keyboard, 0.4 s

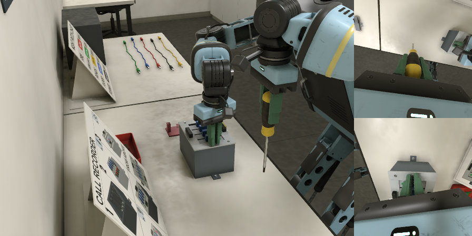R 85 584 933, -1 100 2, -86 0 -51, 7. L 183 390 721, 1 100 0, -26 0 97, 29. Base. Camera 702, -2 48 88, 100 4 0

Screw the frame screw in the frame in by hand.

R> q1 z8 L> x29
